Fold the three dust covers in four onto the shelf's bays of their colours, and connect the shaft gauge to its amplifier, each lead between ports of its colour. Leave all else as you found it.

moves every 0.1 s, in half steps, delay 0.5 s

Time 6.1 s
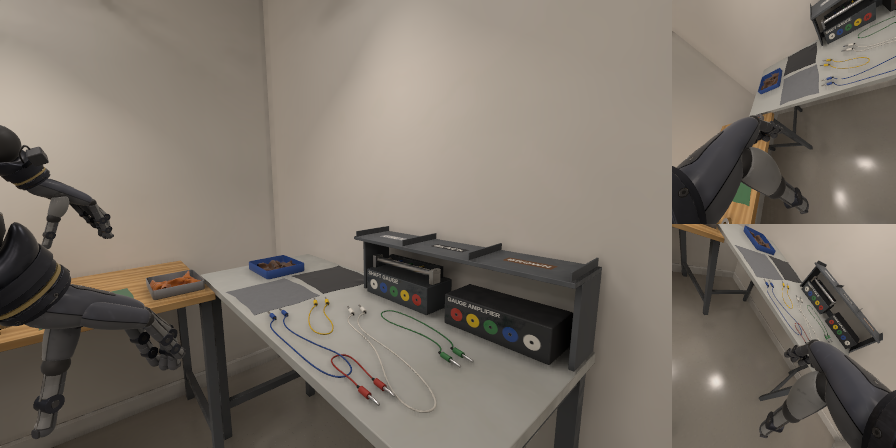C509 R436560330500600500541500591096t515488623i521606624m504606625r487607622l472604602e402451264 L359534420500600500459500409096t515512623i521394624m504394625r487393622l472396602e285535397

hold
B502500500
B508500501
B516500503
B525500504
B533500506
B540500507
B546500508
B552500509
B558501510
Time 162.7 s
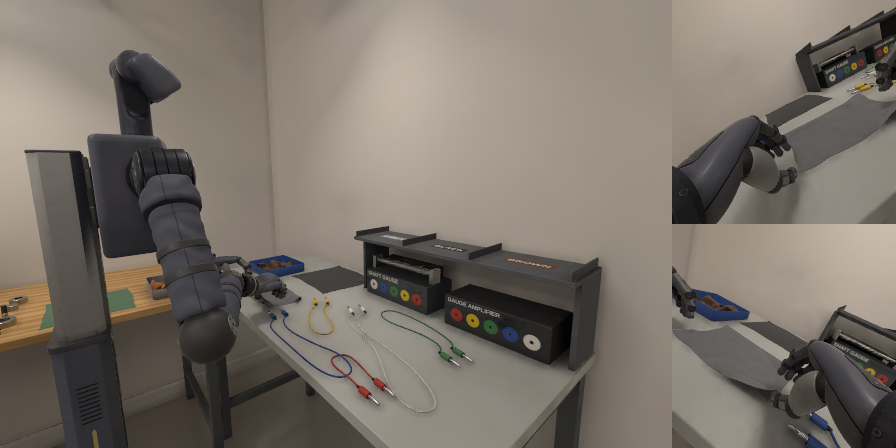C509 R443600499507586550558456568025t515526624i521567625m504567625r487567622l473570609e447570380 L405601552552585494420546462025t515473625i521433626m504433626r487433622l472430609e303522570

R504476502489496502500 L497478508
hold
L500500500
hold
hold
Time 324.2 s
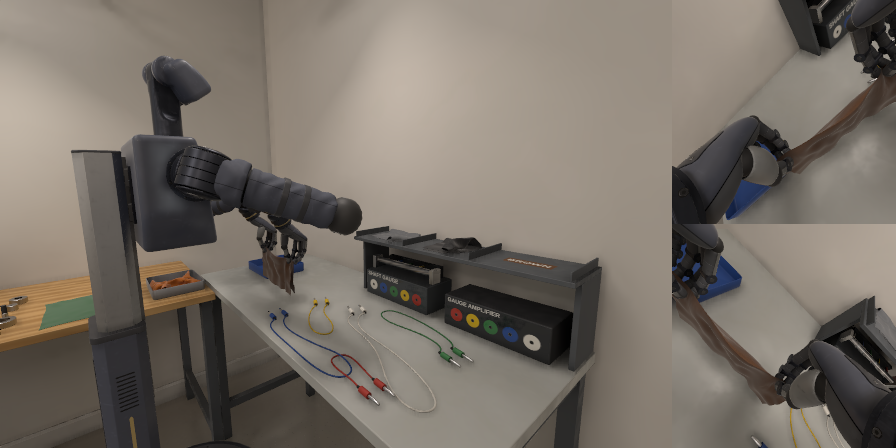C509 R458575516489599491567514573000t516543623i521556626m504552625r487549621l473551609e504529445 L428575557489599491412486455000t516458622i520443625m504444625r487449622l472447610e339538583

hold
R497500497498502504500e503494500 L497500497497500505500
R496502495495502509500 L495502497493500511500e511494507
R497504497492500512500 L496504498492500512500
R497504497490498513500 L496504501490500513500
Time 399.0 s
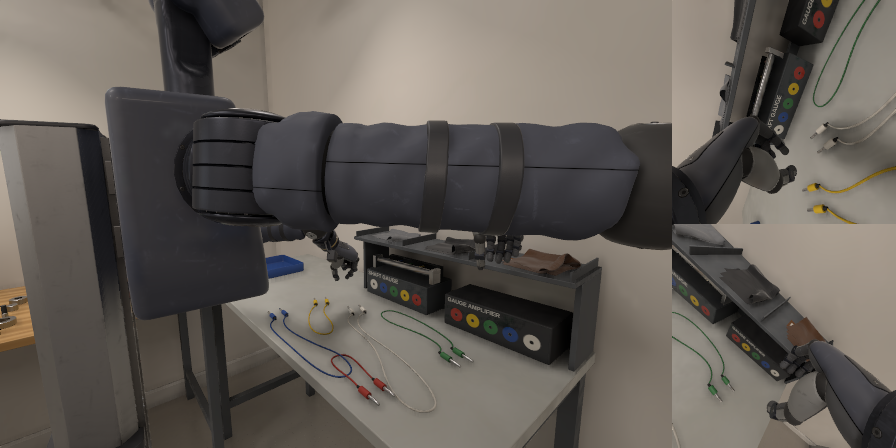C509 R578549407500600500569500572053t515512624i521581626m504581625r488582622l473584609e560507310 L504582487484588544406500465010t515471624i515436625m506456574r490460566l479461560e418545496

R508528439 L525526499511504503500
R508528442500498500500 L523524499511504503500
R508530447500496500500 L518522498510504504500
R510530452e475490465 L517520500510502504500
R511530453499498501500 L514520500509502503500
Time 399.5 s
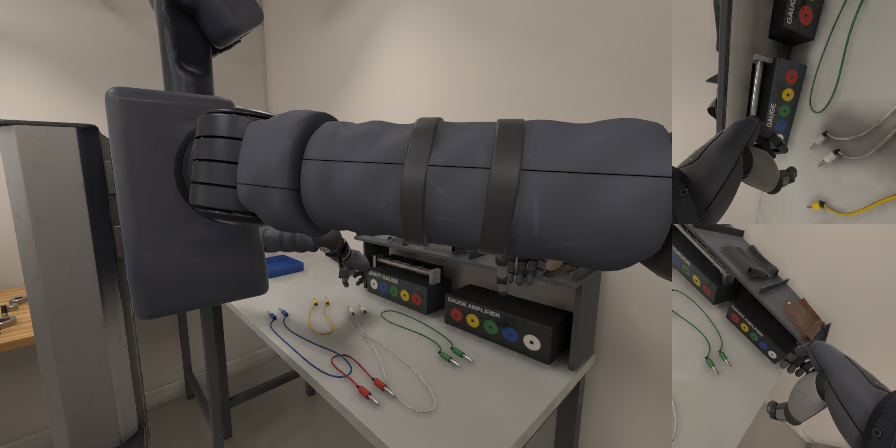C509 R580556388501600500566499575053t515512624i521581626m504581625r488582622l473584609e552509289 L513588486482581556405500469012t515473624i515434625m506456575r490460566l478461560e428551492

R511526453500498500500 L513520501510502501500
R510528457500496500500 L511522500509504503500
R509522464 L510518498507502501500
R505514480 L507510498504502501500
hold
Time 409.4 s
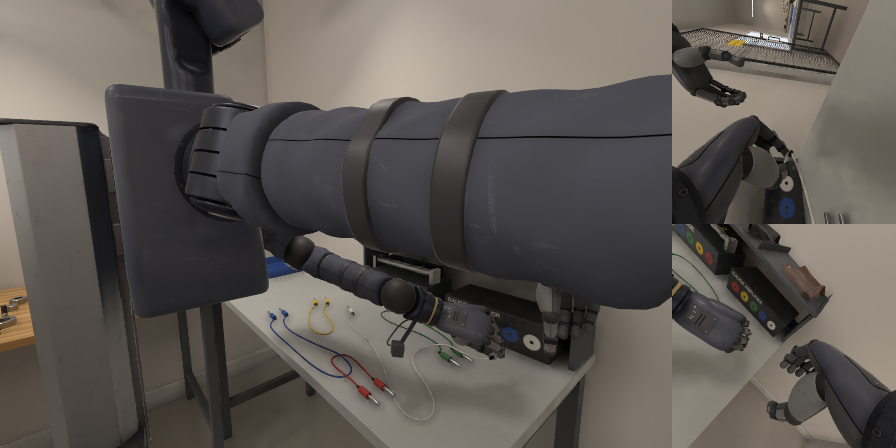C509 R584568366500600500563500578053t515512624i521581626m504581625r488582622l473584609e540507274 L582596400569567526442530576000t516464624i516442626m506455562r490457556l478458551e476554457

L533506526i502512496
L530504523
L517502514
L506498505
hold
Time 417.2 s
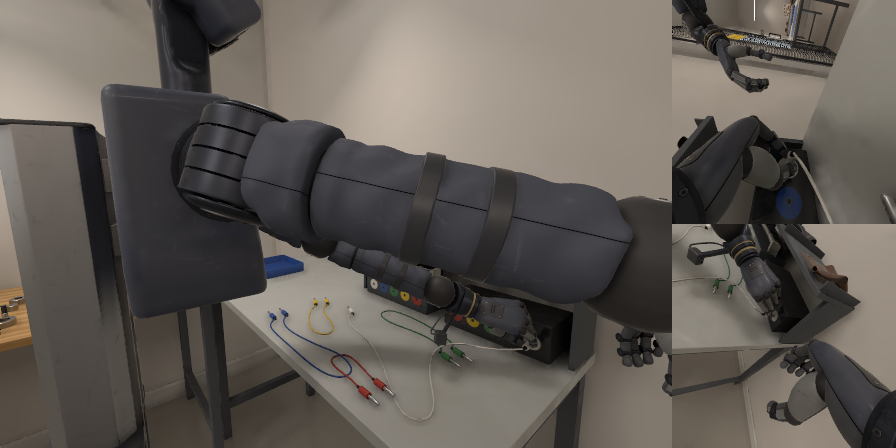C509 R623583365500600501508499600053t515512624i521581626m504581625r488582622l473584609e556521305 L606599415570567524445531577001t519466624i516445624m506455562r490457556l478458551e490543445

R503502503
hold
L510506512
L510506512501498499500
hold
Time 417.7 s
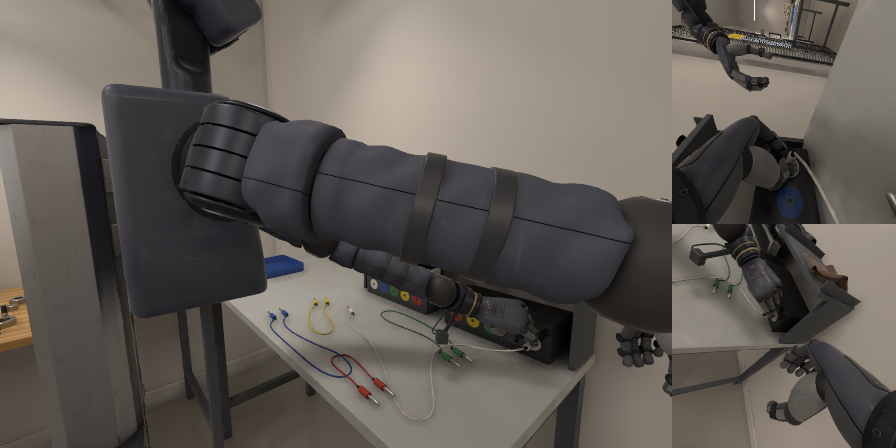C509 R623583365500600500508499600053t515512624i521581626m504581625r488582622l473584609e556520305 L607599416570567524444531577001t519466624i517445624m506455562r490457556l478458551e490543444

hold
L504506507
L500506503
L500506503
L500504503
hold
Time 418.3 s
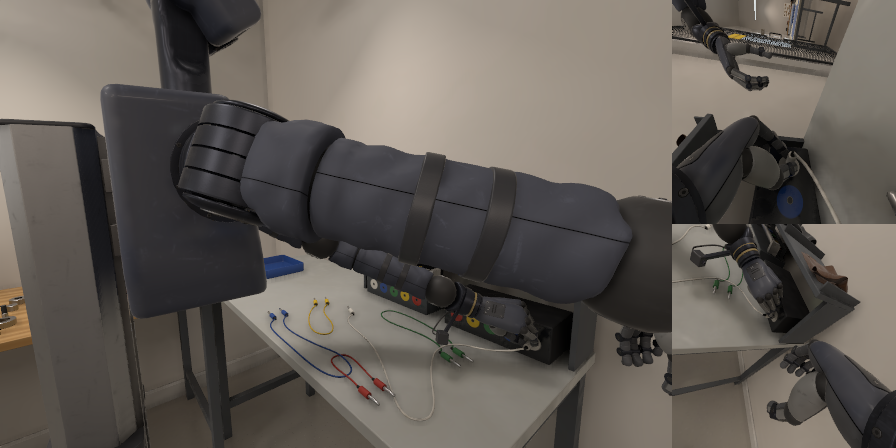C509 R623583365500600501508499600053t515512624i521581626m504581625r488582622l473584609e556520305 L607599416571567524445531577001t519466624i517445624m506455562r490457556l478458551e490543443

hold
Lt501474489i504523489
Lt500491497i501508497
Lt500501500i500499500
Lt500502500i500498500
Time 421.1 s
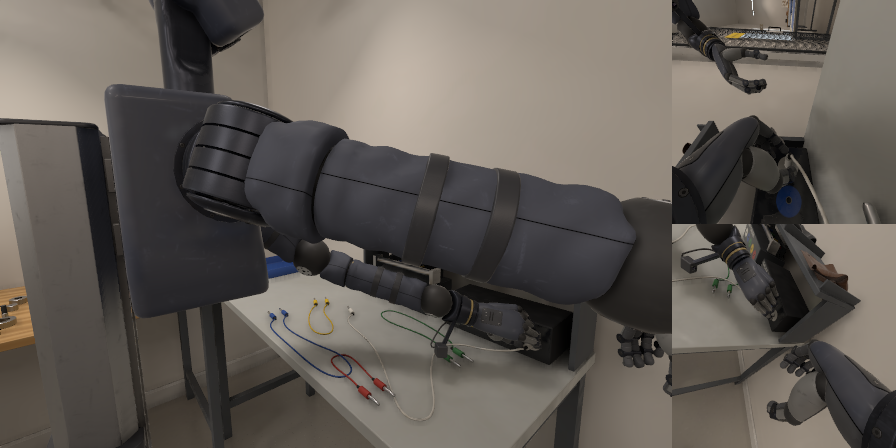C509 R623583365500600500508500600053t515512624i521581626m504581625r488582622l473584609e556520305 L605600415574559532443530576011t515472624i515435625m507456574r490460566l478461560e483554440

L500500506t500495500i500503500
Lt500495500
Lt500496500i500503500
Lt500496500i500503500
Lt500496500i500504500
Lt500498500i500499500
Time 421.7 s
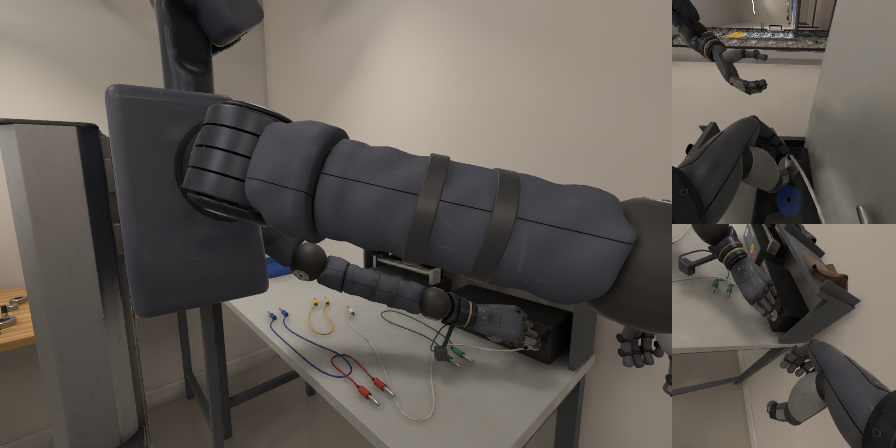C509 R623583365500600500508500600053t515512624i521581626m504581625r488582622l473584609e556521305 L605600415575557533443531576007t515469624i515437625m507456574r490460566l478461560e482555439

Lt501489496i502510497m500500499r500500499l500500499
Lt502478491i504521492m500500497r500500497l501500497
Lt503471486i505529486
Li505529486m500500497r500500497l501499497
L501500501t504470484i505531483m500500497r500500497l501500497
L504500501t504470485m500500497r500500497l500500498
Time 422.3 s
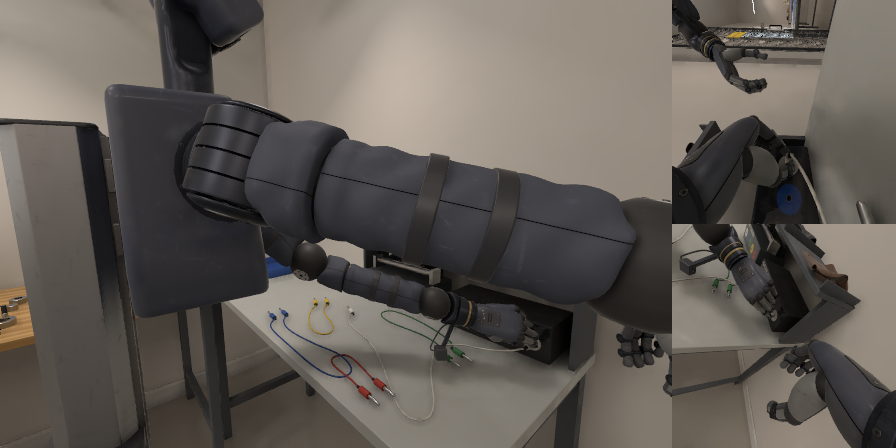C509 R623583365500600500508500600053t515512624i521581626m504581625r488582622l473584609e556521305 L605600416575557533443531576001t515464624i516439625m507456574r490460566l478461560e482555439

L504500504m500500497r500500497l500500498
L506502505t505470485i506530485m500500497r500500497l500500498
L509502508
L510502510m500500497r500499498l500499498
L513502512
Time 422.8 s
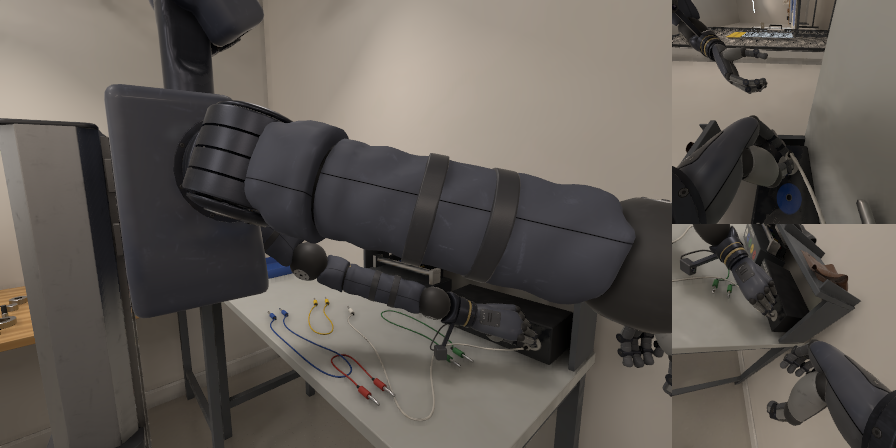C509 R623583365500600500508500600053t515512624i521581626m504581625r488582622l473584609e556521305 L605599416575557533443531576000t515462623i516441625m507456569r490460561l479461555e482555439

L515502514
L515502517501498501500i506529485m500499498r499499499l500499499
L513502515
L512502514
R503502503 Lr500498499
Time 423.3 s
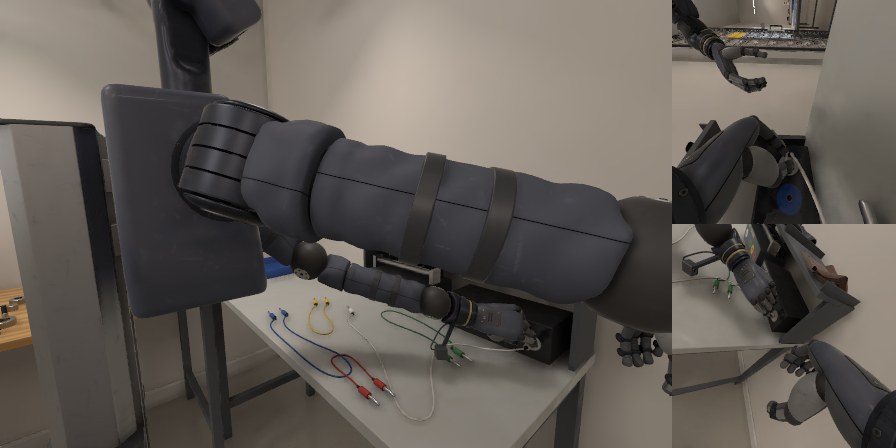C509 R623583365500600501508499600053t515512624i521581626m504581625r488582622l473584609e556521305 L606599416575557533443531576000t516462624i516442625m507456565r490460558l479460552e483554438

hold
hold
L507502510
L504502507
L503502506
L501502501
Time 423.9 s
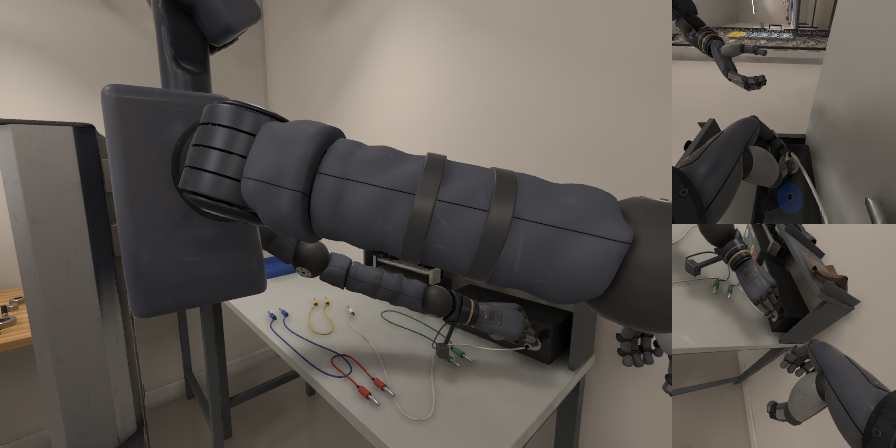C509 R623583365500600501508499600053t515512624i521581626m504581625r488582622l473584609e556521305 L606599417575558533443531576000t516462624i516442624m507455563r490457556l478459551e484553438

L500502500
L499502499
hold
hold
hold
Lt502484494i503516494
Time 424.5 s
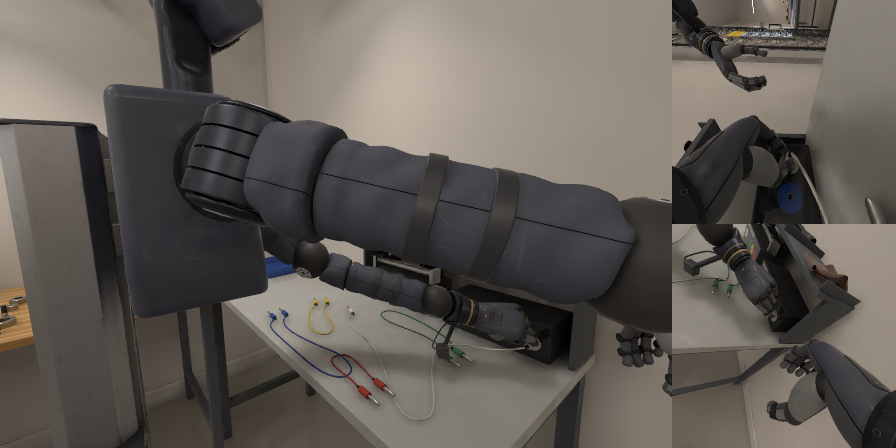C509 R623583365500600500508500600053t515512624i521581626m504581625r488582622l473584609e556520305 L606599416575557533442531576000t516462624i516442625m507455563r490457556l478459551e483554438

Lt501500500i500501500
Lt500501500i500499500
Lt500502500i500498500
Lt500503500i500497500
Lt500508500i499494500m500500502r500501502l500501501
Li499494500m500503504r500503503l501503503
Li500497500m500500505r500502506l501502505
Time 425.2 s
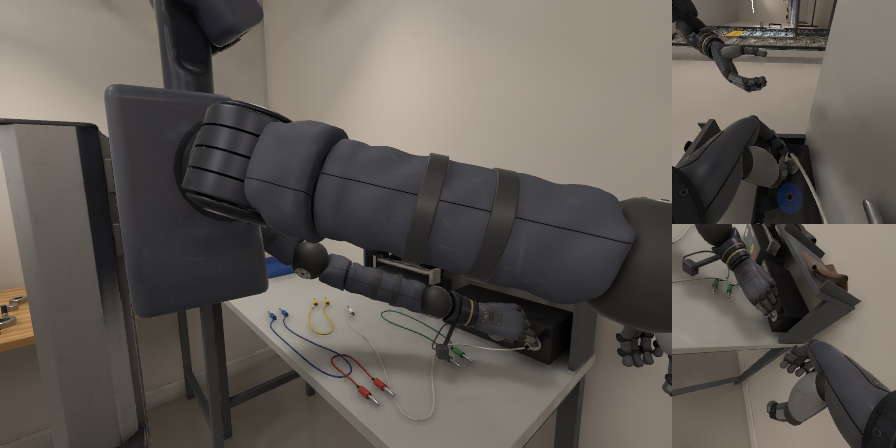C509 R623583365500600500508500600053t515512624i521581626m504581625r488582622l473584609e556521305 L606599416575557534442531576002t515464624i516440625m507455563r490457556l478459551e483554438

Li500501500m500502505r500501504
Li500501500m499500507l500500502
Lr500500502l500500502
hold
Lm500499502r500500502
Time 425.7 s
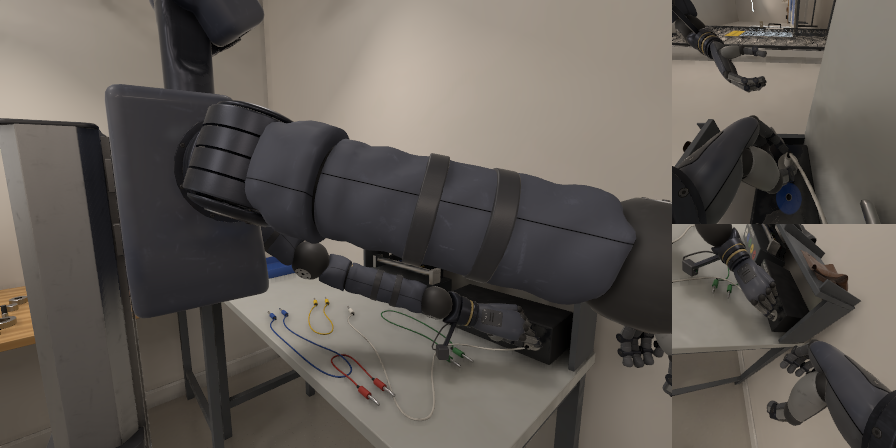C509 R623583365500600500508500600053t515512624i521581626m504581625r488582622l473584609e556521305 L606600416574558534442530576012t515472624i515433625m507457566r490460560l479461554e483554438

Lr500500502l501500502
Lr500500502
L493490499r500500502
L483474492l500500501
L470466488
L464466485
L466470490500498500500e483500544
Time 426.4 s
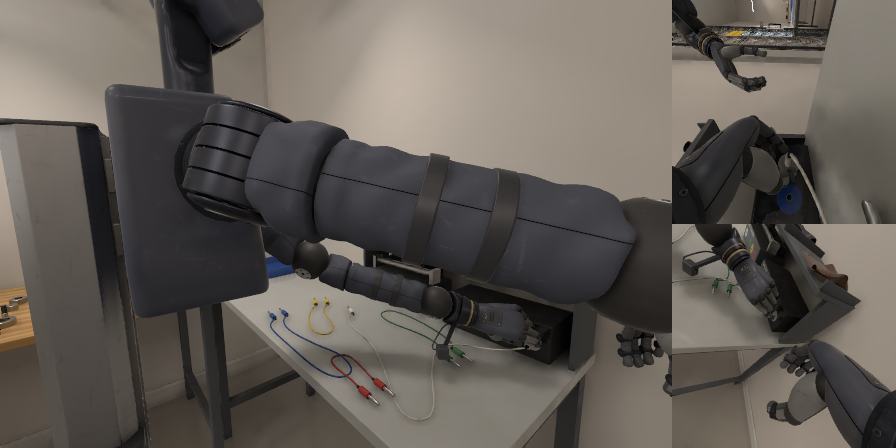C509 R623583365500600500508500600053t515512624i521581626m504581625r488582622l473584609e556520305 L606600416575558534442530576012t515472624i515433625m506456574r490460564l479461558e483554438

R499500499 L467474494503494503500e487498537
R497500500503502500500 L465474502504492504500e484500534
R494498503 L459472511503490506500e480500536
R490494505504500498500 L452470518503488506500e476500540
R487494505504500498500 L446470526504488504500e473502543
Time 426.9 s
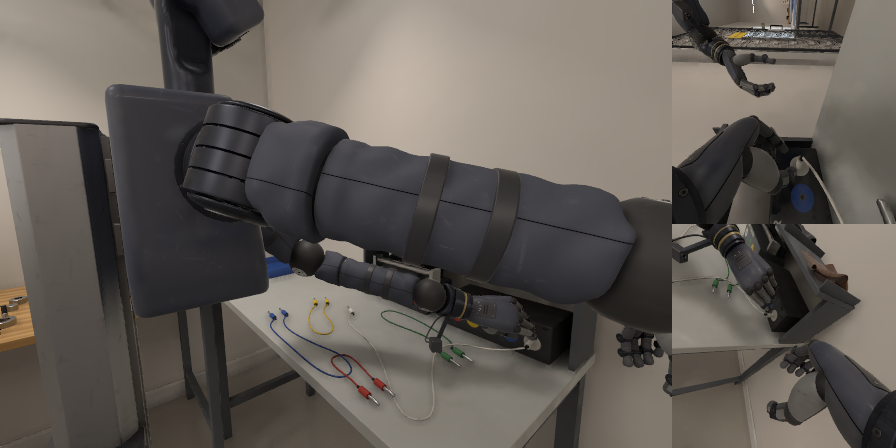C509 R623583365500600500508500600053t515512624i521581626m504581625r488582622l473584609e556521305 L600592414575557534442531576012t515472624i515433625m506456574r490460566l479461560e479555450

R486494506 L441472533504488504500
R486494509503500500500 L440474540503488506500
R486494509504500501500 L439478544504488507500
R483494509506502500500 L438480548506486505500
R483494509 L438486548506486505500
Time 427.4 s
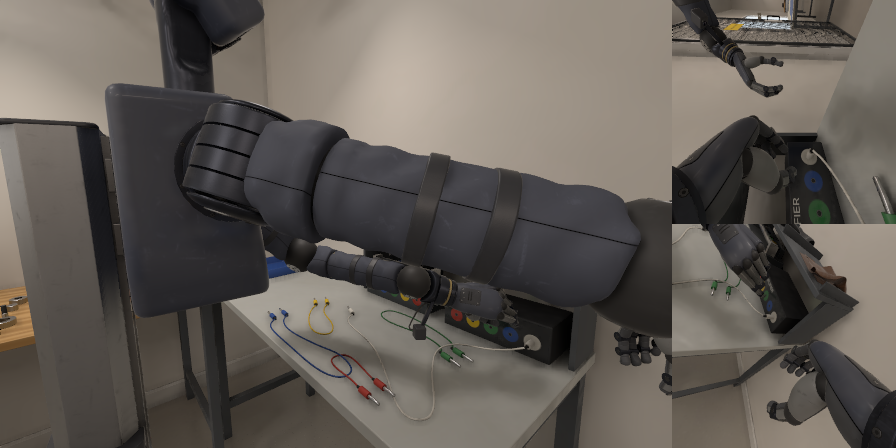C509 R622583366501600503509497600053t515512624i521581626m504581625r488582622l473584609e555521302 L589585416569559542435526571012t515472624i515433625m506456574r490460566l479461560e473556460

R485494508504500498500 L440494546504486507500e461500535
R485494510506500500500 L442500544503482506500e464502526
R486496509 L443502543503476506500
R486496509504502498500 L443502543503474506500
R487494507504502498500 L445502541502472507500
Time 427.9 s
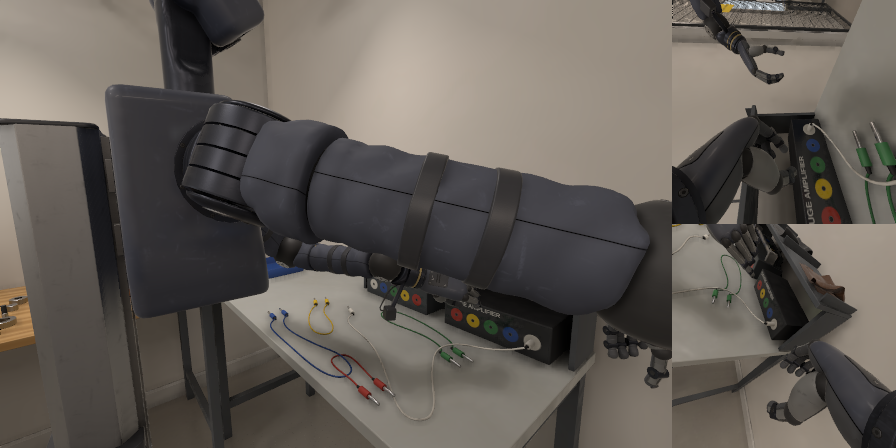C509 R618581368501600506510493599053t515512624i521581626m504581625r488582622l473584609e554520298 L572579428561560552426520564012t515472624i515433625m506456574r490460566l479461560e462556472

R486494506506500500500 L446504543502472507500
R487494507506500500500 L446504545503472506500
R486494509506500500500 L443508548503472506500
R483494509 L441508548502474507500e469504512
R483494509503502500500 L442508550502474507500e471500514
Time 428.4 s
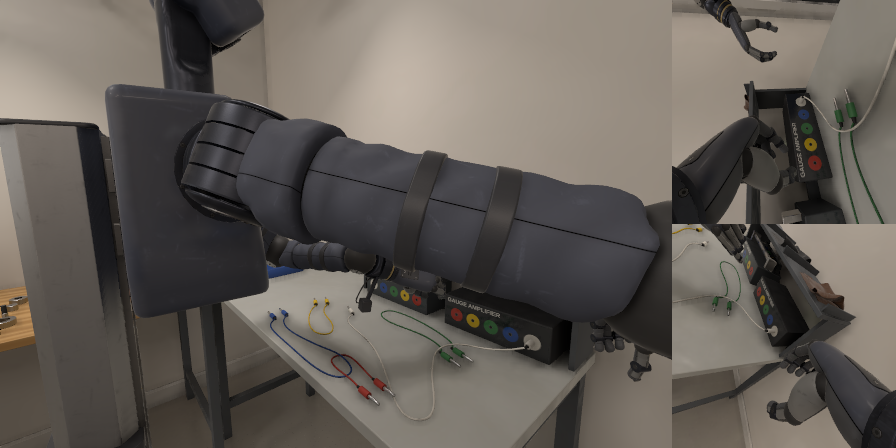C509 R614580371502599510511490599053t515512624i521581626m504581625r488582622l473584609e552520295 L555579440547562563414514549013t515472624i515433625m506456574r490460566l479461560e453558476

R483494509506502500500 L448512550503474506500e472502509
R483494509 L453512547503474506500e476504505
R483494509506500500500 L456512544502474507500e480504503
R483494509 L457510542502474507500e482504502
R485494508504502498500 L459512541503474506500e482502502
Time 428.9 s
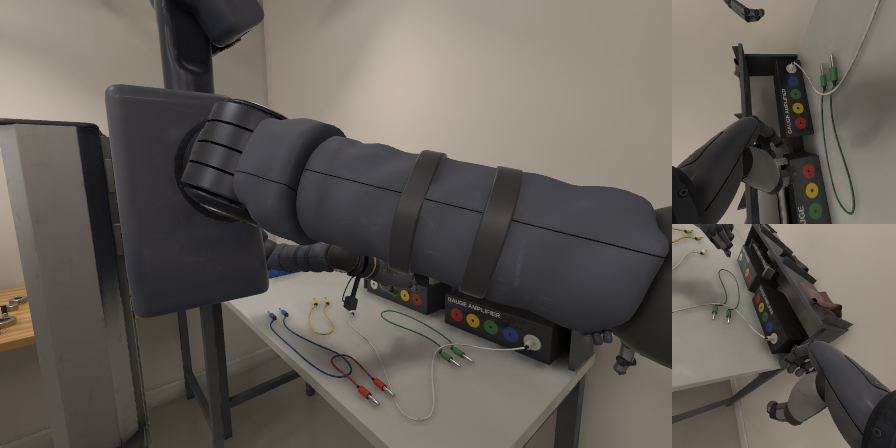C509 R610578373502599514511486598053t515512624i521581626m504581625r488582622l473584609e551520292 L539581453526563573404508527013t515472624i515433625m506456574r490460566l479461560e444560479

R483494509504502498500 L460514539503476506500
R483494509504500501500 L464514538503478506500
R485494510504500501500 L468518536502480504500
R488494510506500500500 L473526535501482501500
R486494509504502498500 L475532532500484500500
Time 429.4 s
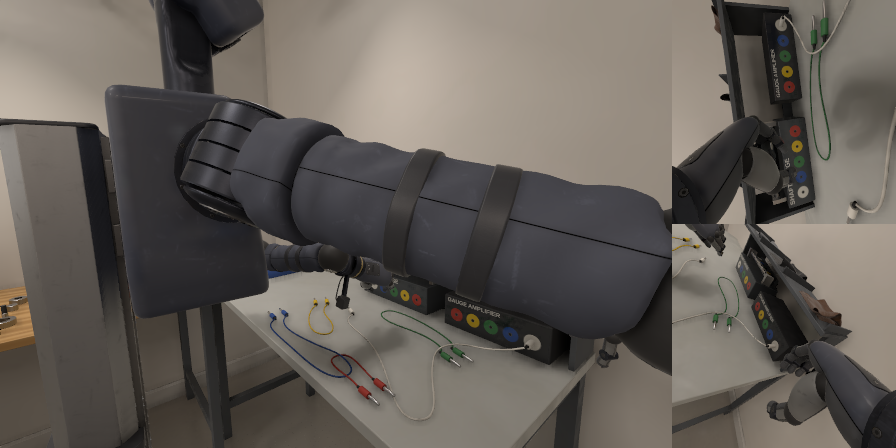C509 R606577376503598518512481598053t515512624i521581626m504581625r488582622l473584609e549520289 L526584465505563578400503503013t515472624i515433625m506456574r490460566l479461560e438561480

R483492509504502498500 L477536528500486500500
R483490509 L478538526500486500500
R485492508504500501500 L481538529500486500500
R490494505 L486530523500490500500
R496498502503500500500 L493514510
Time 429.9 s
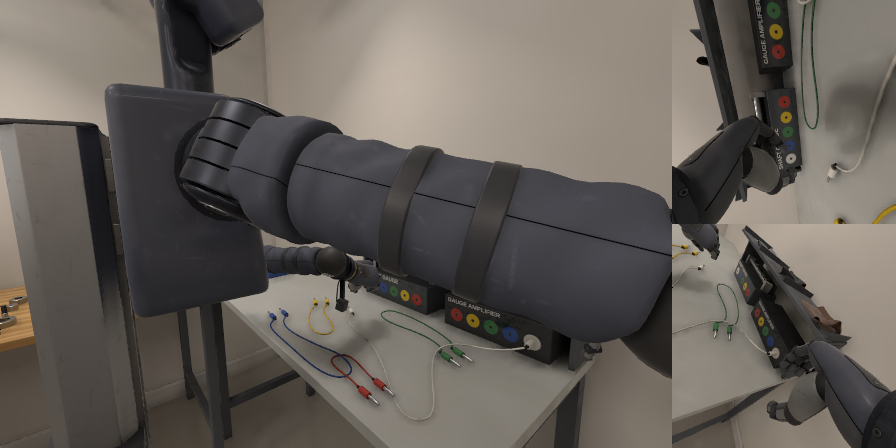C509 R602575378503597523513477597053t515512624i521581626m504581625r488582622l473584609e548519287 L516589475488561578401500485013t515472624i515433625m506456574r490460566l479461560e432562480

hold
hold
R500500500 L500500500
hold
hold
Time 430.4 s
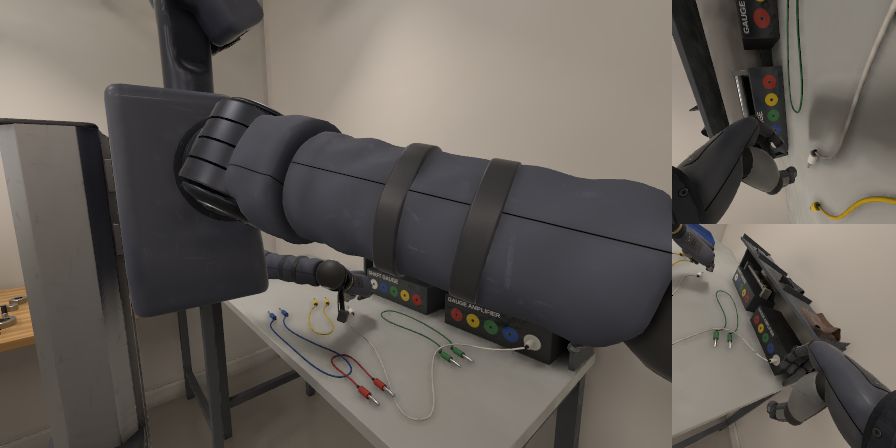C509 R598573380503597526513474596053t515512624i521581626m504581625r488582622l473584609e547519285 L511598482479562576404500474013t515472624i515433625m506456574r490460566l479461560e429563480

L499506501
L497514500
L497520500
L500520503
L500520506
L499520504500502500500e499498504
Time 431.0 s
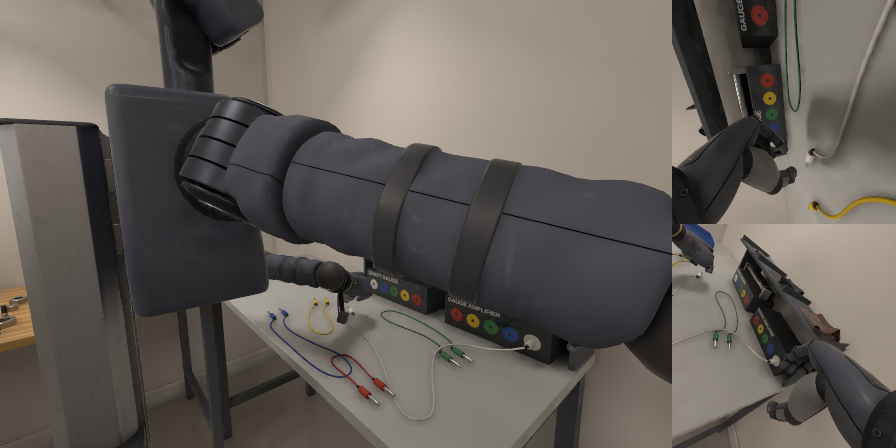C509 R599573380504596526513474596053t515512624i521581626m504581625r488582622l473584609e547519285 L511599482479561576403500474013t515472624i515433625m506456574r490460566l479461560e428563480

L499520504
L497520506
L497518503
L499516501
L501510501
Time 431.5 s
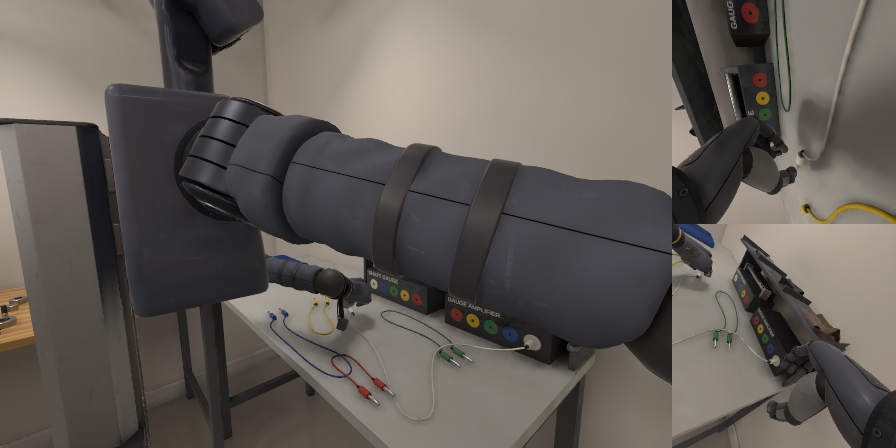C509 R599573380504596526513474596053t515512624i521581626m504581625r488582622l473584609e547519285 L511604483480561576403500474013t515472624i515433625m506456574r490460566l479461560e428564479

hold
hold
hold
L500502500
hold
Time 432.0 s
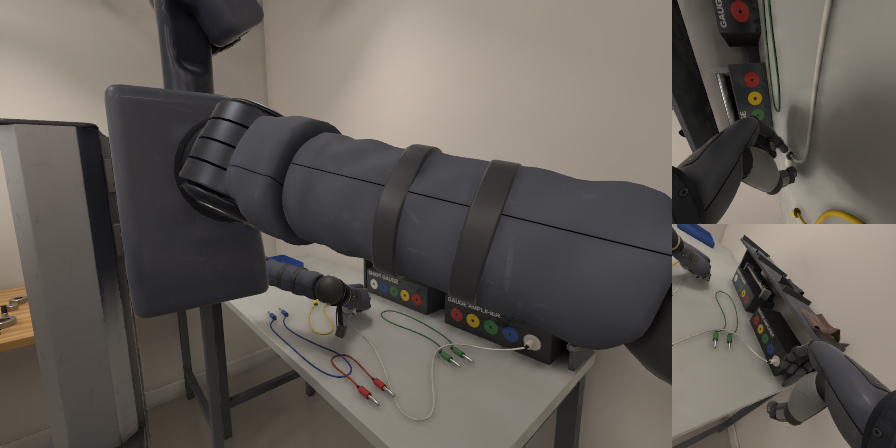C509 R598573380504596526513474596053t515512624i521581626m504581625r488582622l473584609e547519285 L511608484480561576403500475013t515472624i515433625m506456574r490460566l479461560e427564479

L500502500
L500502500i500501500
Lt501495499i501505499m500500499r500500499l500499499
Li501506499m500500497r500500497l501500497
Lt501492498i501508498l501500497
Lt501487497i502514496m500500497r500500497l501500497
Lt502479493i503521492m500500497r500500497l500500497
Lt503477491i504523490m500500497r500500497
Lt504475489i505525488m500500497r500500497l500500498
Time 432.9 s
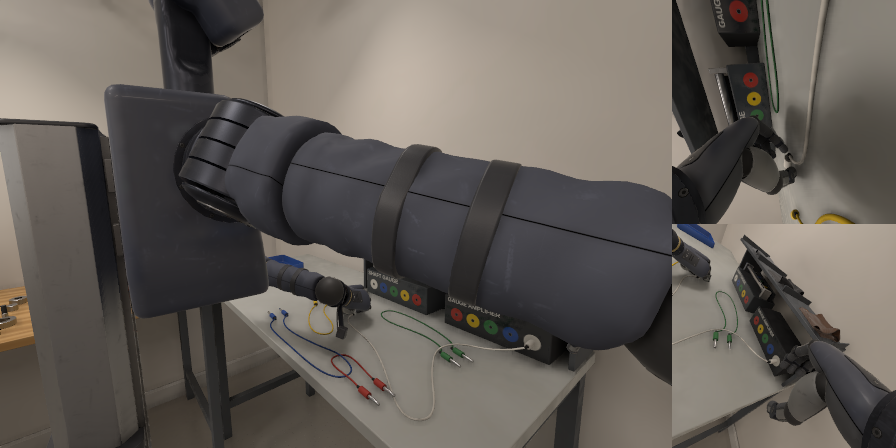C509 R598573380504596526513474596053t515512624i521581626m504581625r488582622l473584609e547519285 L511609484480561576403500475010t515471624i515435625m506456573r490460565l479461559e427564479

Lt504474488i505526487m500500497r500499497l500499498
Lt504472487i505528486m500500497
Lm500500497r500499498l500499498
hold
Lm500499498r499499498l500499499
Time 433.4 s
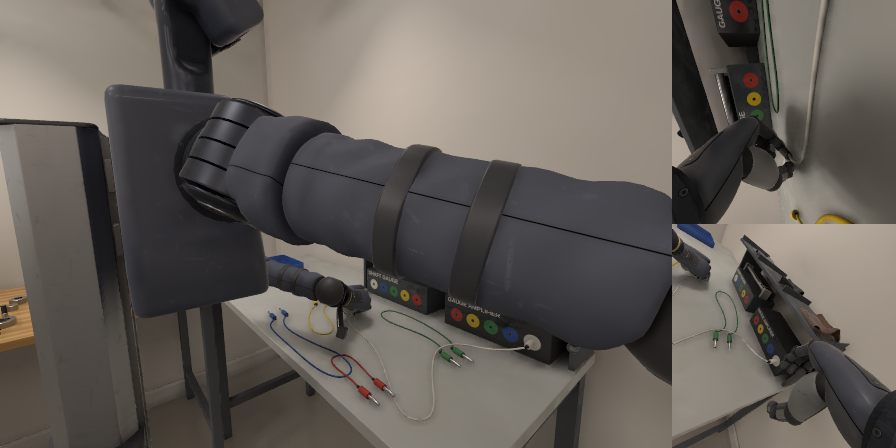C509 R598573380504596526513474596053t515512624i521581626m504581625r488582622l473584609e547519285 L511609484480561576403500475000t515464622i517441624m506456568r490460560l479461554e427564479

hold
L499500501
L500488503
L500472503
L501464501t503479491i504522491m500500499r500498499l500499499
L499468499t502487495i502514495m500499499r500499499
L499474499500506497500t502490497i502511497r500499499
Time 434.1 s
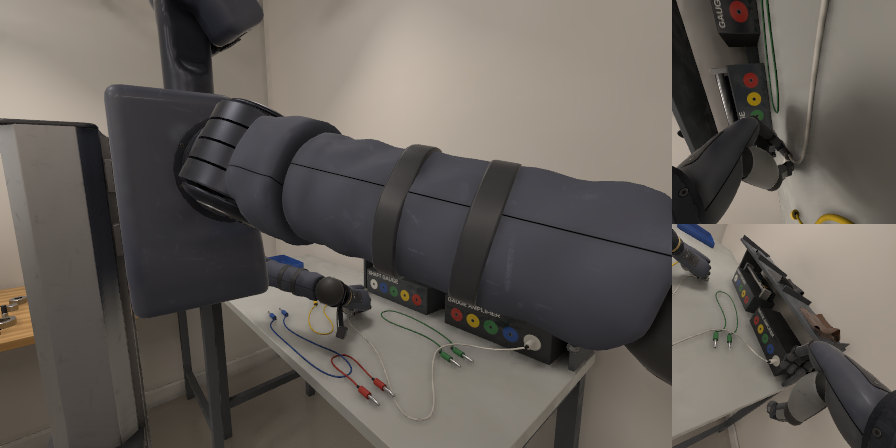C509 R598573380504596526513474596053t515512624i521581626m504581625r488582622l473584609e547519285 L511609483480561576403500475000t515463623i516441624m507455563r490458556l478459551e427564479

L500480500500512497500i502512496
L497484503501516496500
L497486503500518494500t502486496i502513496
L495488506498520493500
L496488507500520494500
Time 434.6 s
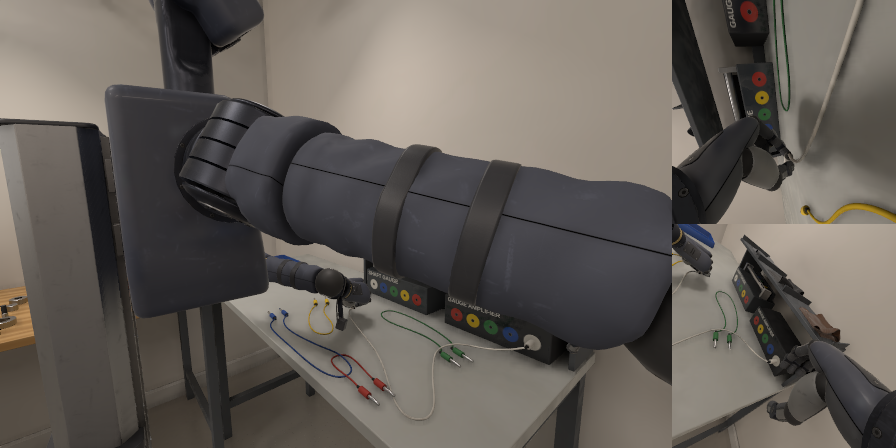C509 R599573380504596526513474596053t515512624i521581626m504581625r488582622l473584609e547519285 L511602483481562576403500475001t515464623i516441624m507455562r490457555l478458550e426563481

L496490510500520494500
L496490510500520494500t501487496i502515495m500501501e470466526
L496492513498520493500
L498492514500522492500
L496494516501522493500
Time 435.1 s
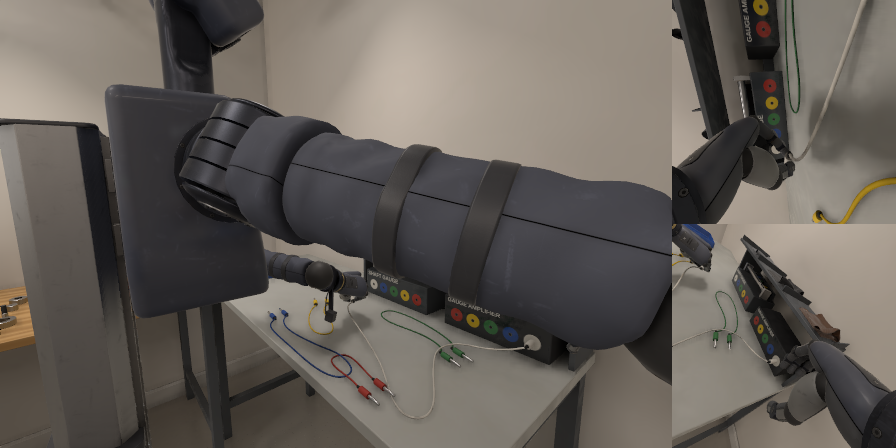C509 R599573380504596526513474596053t515512624i521581626m504581625r488582622l473584609e547519285 L511598485496562578401505491001t516464623i516441625m507454562r490457555l478458550e419557486

L496494516500522494500
L498496517498522493500
L499498518498522493500
L499500518498522493500t501485494i503515493
L498500520498522493500t500486495i502514494
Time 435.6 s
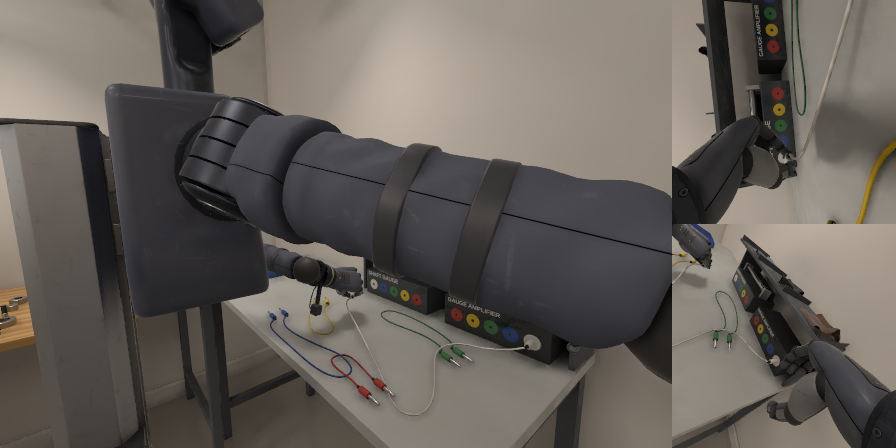C509 R599573380504596526513474596053t515512624i521581626m504581625r488582622l473584609e547519285 L511595488515562577401511511001t516464624i516441625m507455563r490457555l478458550e410549492

L496502521497524494500
L495504523497524494500i502514495
L492506523497522494500t501487495
L492506523497522494500
L495506523497522497500
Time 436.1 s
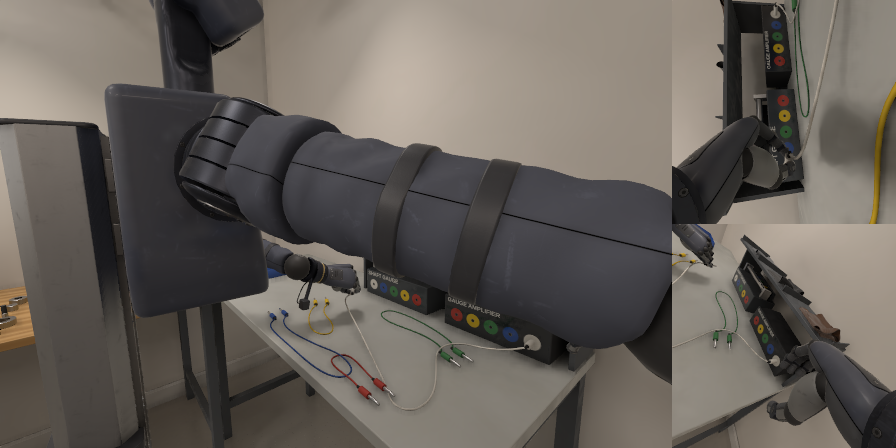C509 R598573380504596526513474596053t515512624i521581626m504581625r488582622l473584609e547519285 L511595492534561572406517530001t516464624i516441625m507455563r490457555l478458550e402540496

L495508523497522497500
L498506520498518496500
L499504513497514497500
L504498507497514494500
L505500510498512496500
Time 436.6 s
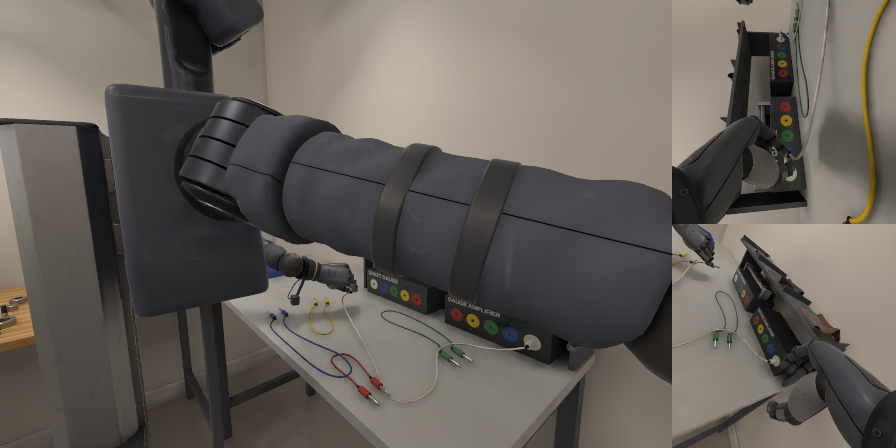C509 R598573380504596526513474596053t515512624i521581626m504581625r488582622l473584609e547519285 L510596497551561561415522549001t516464623i516441625m507455563r490457555l478458550e395534497

L502506513500510500500t501486495i503515494e481604413
R499500501 L491506521500508500500t500487496i502514495e490600405
L484510523500506500500t501484494i503517493e497566434
L492504520500508497500t500487495i502514495
L502502518498514496500
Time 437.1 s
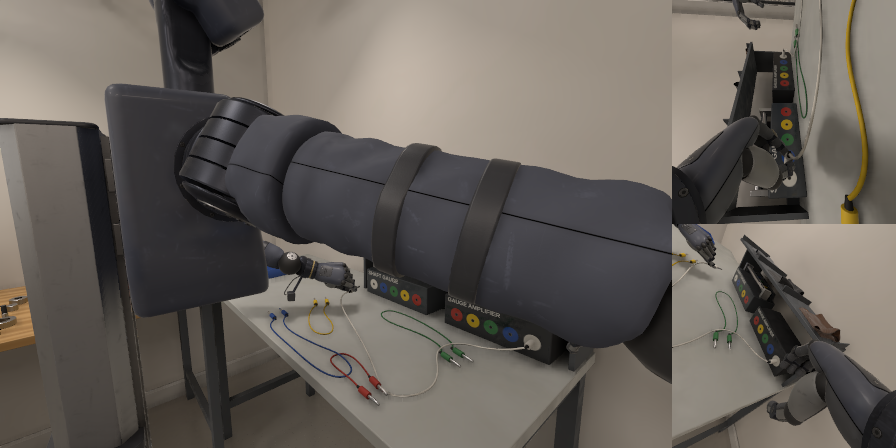C509 R599573380504596526513474596053t515512624i521581626m504581625r488582622l473584609e547519285 L511597501562560551425526561001t516464623i516441625m507455563r490457555l478458550e389545488

L506502520497516497500
R501500499 L509500520497518497500
L510498518497516497500
L515500517499514499500
L517500516499510499500
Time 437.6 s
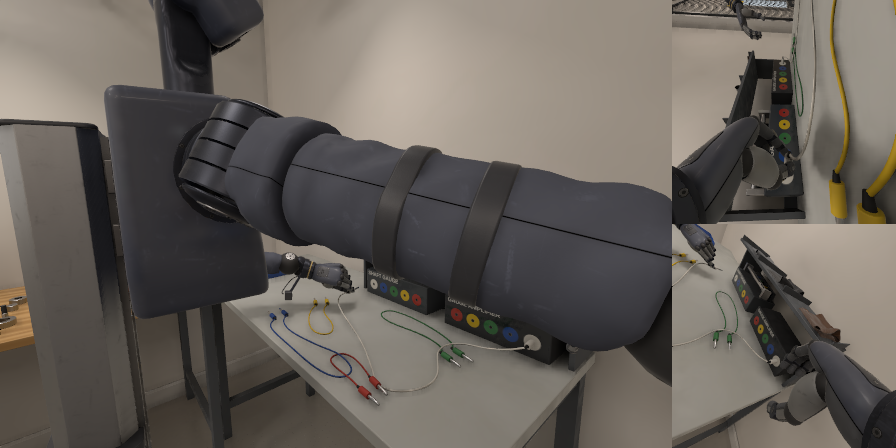C509 R598573380504596526513474596053t515512624i521581626m504581625r488582622l473584609e547519285 L509599505566560545431527567001t515464623i516441625m507455563r490457555l478458550e390561473

L522500518
L520500516
L512500511
hold
L500500500
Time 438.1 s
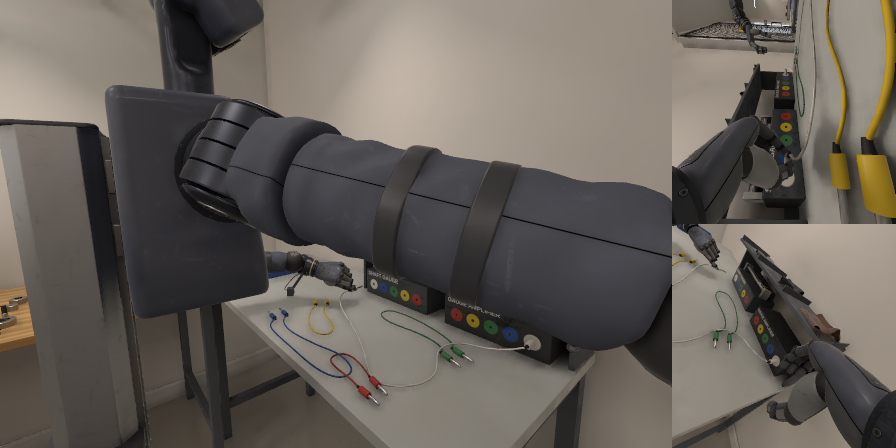C509 R599573380504596526513474596053t515512624i521581626m504581625r488582622l473584609e547519285 L512599509573559533442530575001t515464623i516441625m507455563r490457555l478458550e398563475

hold
hold
L504500501500502500500
L509500505500504500500
L513500507500504500500
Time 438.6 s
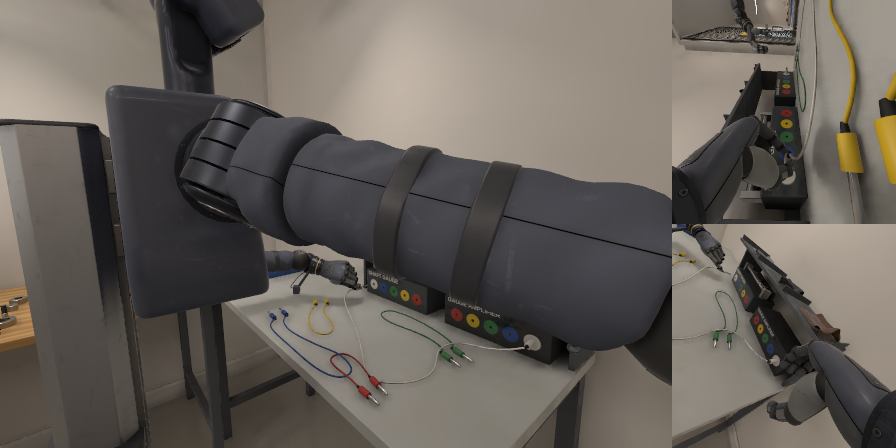C509 R599574380504596526513474596053t515512624i521581626m504581625r488582622l473584609e547519285 L516599512574559532442531576001t515464623i516441625m507455563r490457555l478458550e402564476

L513500507499504501500
L514500508499504501500
L513500510
L512500508
L509500508
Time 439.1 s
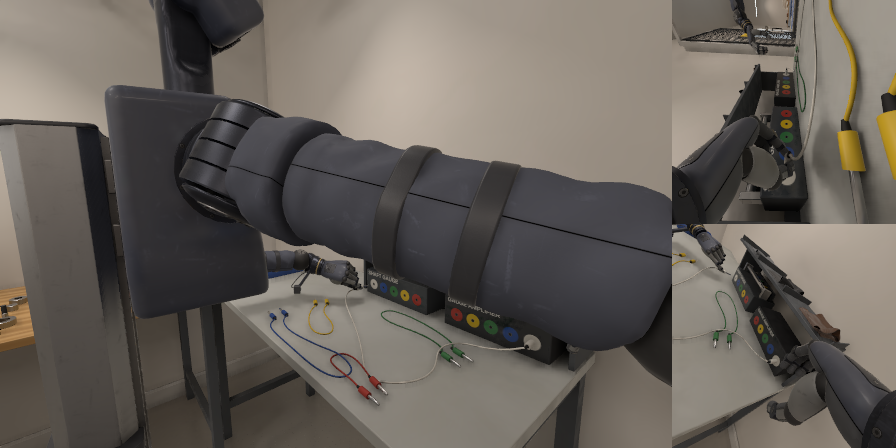C509 R599573380504596526513474596053t515512624i521581626m504581625r488582622l473584609e547519285 L517599513575559531444531577001t515464623i516441625m507455563r490457555l478458550e404564477

hold
hold
hold
hold
L500500503499502501500
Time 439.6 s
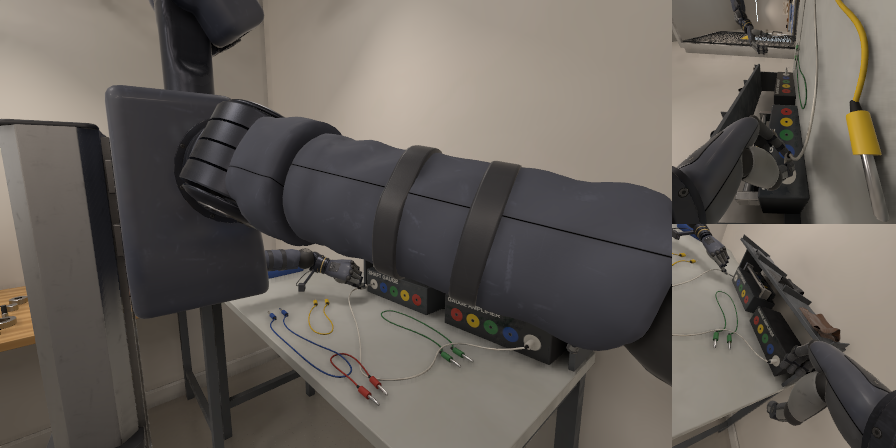C509 R599574380504596526513474596053t515512624i521581626m504581625r488582622l473584609e547519285 L520600515575560529445531578001t515464623i516441625m507455563r490457555l478458550e409563479

hold
L503502503499502501500
hold
L503500503
L503500503
L506500503
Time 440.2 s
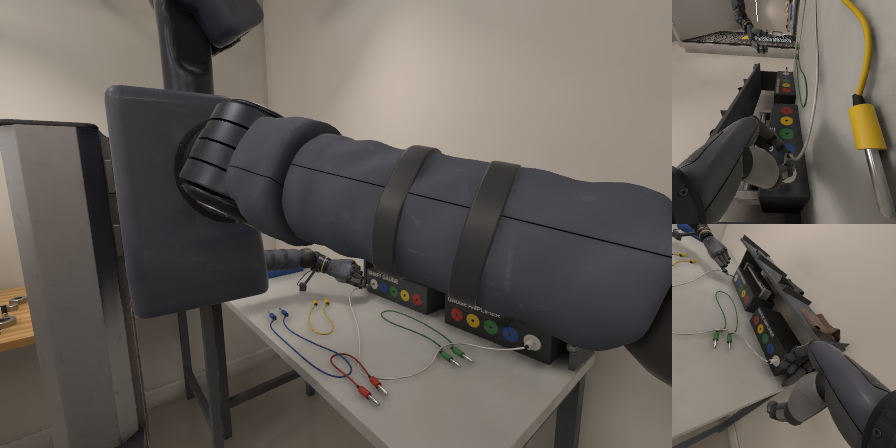C509 R599573380504596526513474596053t515512624i521581626m504581625r488582622l473584609e547519285 L521600516575560528446531578001t515464623i516441625m507455563r490457555l478458550e410563480

L506500503
L506500503
L504500504
hold
hold
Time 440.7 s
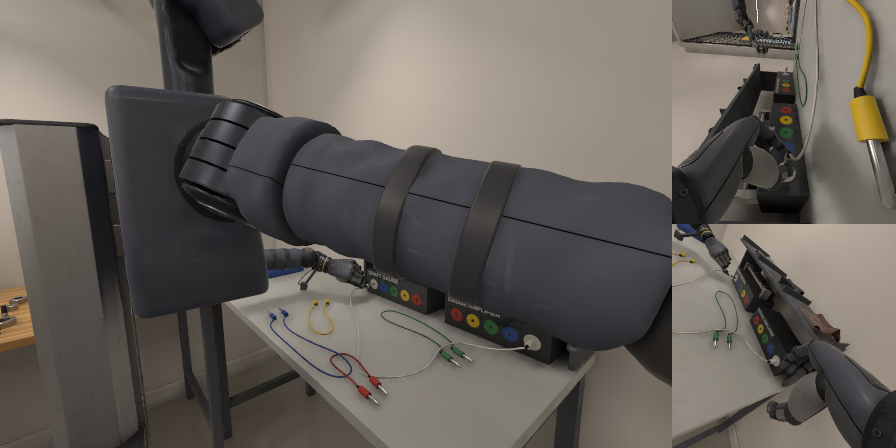C509 R599573380504596526513474596053t515512624i521581626m504581625r488582622l473584609e547519285 L522600516575561527446531578001t515464623i516441625m507455563r490457555l478458550e411563480

L500502500
hold
hold
L501498501
L503498503
